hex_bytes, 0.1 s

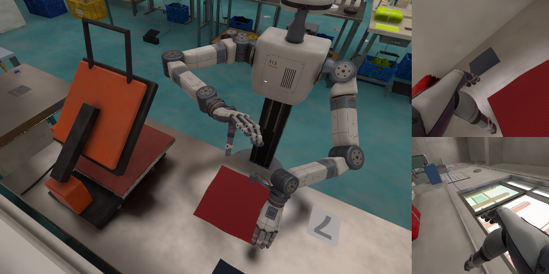R 114 495 423, 11 44 -89, 63 -73 -28, 96, tips 15 -12 123, 21 106 124, 4 106 125, -13 107 122, -28 104 102. L 221 869 339, 0 100 0, 46 0 89, 96, tips 15 12 123, 21 -106 124, 4 -106 125, -13 -107 122, -28 -104 102. Base. Camera 1712, 1 73 68, 100 -2 0

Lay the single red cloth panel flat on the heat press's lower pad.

7DC7B884A83E7EA85315380188B80C7FF77480D80076680080076780080078E84080080080080080080015880077480D80088C80D80089980080089A800800873833800800800
